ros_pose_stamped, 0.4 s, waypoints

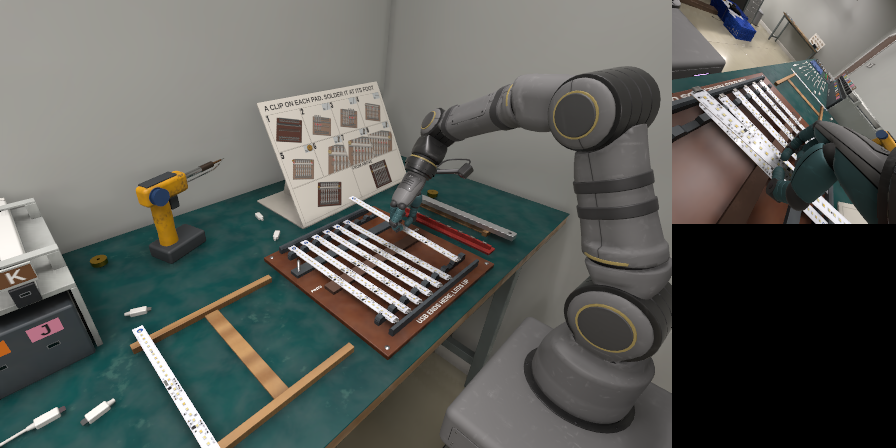R 431 -18 52, 0 1 -100, -1 100 1, 5, tips 15 26 90, 15 50 92, 5 37 53. Base. Camera 61 520 450, 62 -59 -52, -68 -74 2
pose: {position: {x: 0.4314, y: -0.0179, z: 0.0520}, orientation: {x: -0.007, y: 1.000, z: 0.003, w: 0.001}}
gripper: {position: 0.0051}
thumb: {thumb_x: 0.0147, thumb_y: 0.0260, thumb_z: 0.0905}
index: {index_x: 0.0152, index_y: 0.0502, index_z: 0.0920}
middle: {middle_x: 0.0052, middle_y: 0.0372, middle_z: 0.0531}
base: {forward: 0.0000, left: 0.0000, turn_left: 0.000}

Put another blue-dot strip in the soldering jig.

pose: {position: {x: 0.4314, y: -0.0471, z: 0.0309}, orientation: {x: -0.006, y: 1.000, z: 0.000, w: 0.000}}
gripper: {position: 0.0000}
thumb: {thumb_x: 0.0150, thumb_y: 0.0311, thumb_z: 0.0882}
index: {index_x: 0.0155, index_y: 0.0454, index_z: 0.0895}
middle: {middle_x: 0.0053, middle_y: 0.0372, middle_z: 0.0531}
base: {forward: 0.0000, left: -0.0001, turn_left: 0.000}
